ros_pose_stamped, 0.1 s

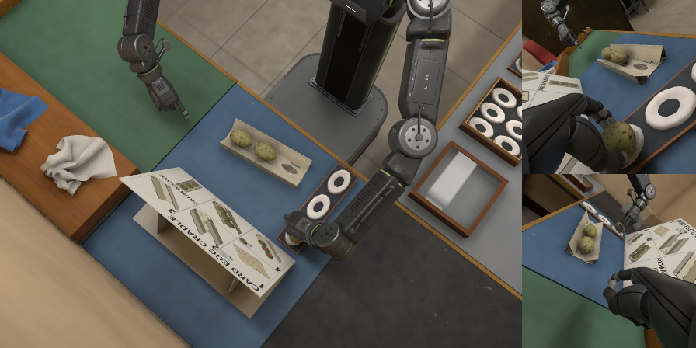R 553 -201 93, 0 0 -100, 24 97 0, 0, tips 27 66 79, 24 92 102, 5 34 54, -8 32 49, -18 31 46. L 587 282 51, 0 0 -100, 0 100 0, 39, tips 13 -11 105, 20 -63 106, 6 -63 105, -8 -35 48, -18 -35 43. Base. Camera 890 391 1419, -24 -20 -95, -64 77 1
right_pose: {position: {x: 0.5526, y: -0.2007, z: 0.0927}, orientation: {x: -0.119, y: -0.993, z: 0.001, w: 0.002}}
right_gripper: {position: 0.0000}
right_thumb: {thumb_x: 0.0275, thumb_y: 0.0655, thumb_z: 0.0793}
right_index: {index_x: 0.0239, index_y: 0.0922, index_z: 0.1021}
right_middle: {middle_x: 0.0047, middle_y: 0.0336, middle_z: 0.0538}
right_ring: {ring_x: -0.0082, ring_y: 0.0319, ring_z: 0.0490}
right_little: {little_x: -0.0183, little_y: 0.0314, little_z: 0.0456}
left_pose: {position: {x: 0.5866, y: 0.2823, z: 0.0511}, orientation: {x: -0.002, y: 1.000, z: -0.002, w: 0.000}}
left_gripper: {position: 0.0391}
left_thumb: {thumb_x: 0.0130, thumb_y: -0.0113, thumb_z: 0.1046}
left_index: {index_x: 0.0202, index_y: -0.0627, index_z: 0.1055}
left_middle: {middle_x: 0.0055, middle_y: -0.0632, middle_z: 0.1054}
left_ring: {ring_x: -0.0082, ring_y: -0.0352, ring_z: 0.0477}
left_little: {little_x: -0.0183, little_y: -0.0348, little_z: 0.0428}
base: {forward: 0.0000, left: 0.0000, turn_left: 0.000}

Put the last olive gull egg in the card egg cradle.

right_pose: {position: {x: 0.5525, y: -0.2008, z: 0.0927}, orientation: {x: -0.119, y: -0.993, z: 0.000, w: 0.002}}
right_thumb: {thumb_x: 0.0271, thumb_y: 0.0655, thumb_z: 0.0796}
right_index: {index_x: 0.0239, index_y: 0.0924, index_z: 0.1020}
right_middle: {middle_x: 0.0049, middle_y: 0.0329, middle_z: 0.0542}
right_ring: {ring_x: -0.0082, ring_y: 0.0320, ring_z: 0.0490}
right_little: {little_x: -0.0183, little_y: 0.0316, little_z: 0.0452}
left_pose: {position: {x: 0.5861, y: 0.2819, z: 0.0546}, orientation: {x: -0.002, y: 1.000, z: -0.003, w: 0.000}}
left_gripper: {position: 0.0242}
left_thumb: {thumb_x: 0.0137, thumb_y: -0.0211, thumb_z: 0.1035}
left_index: {index_x: 0.0191, index_y: -0.0574, index_z: 0.1051}
left_middle: {middle_x: 0.0054, middle_y: -0.0579, middle_z: 0.1042}
left_ring: {ring_x: -0.0083, ring_y: -0.0353, ring_z: 0.0476}
left_little: {little_x: -0.0180, little_y: -0.0348, little_z: 0.0427}
base: {forward: 0.0001, left: 0.0000, turn_left: 0.000}
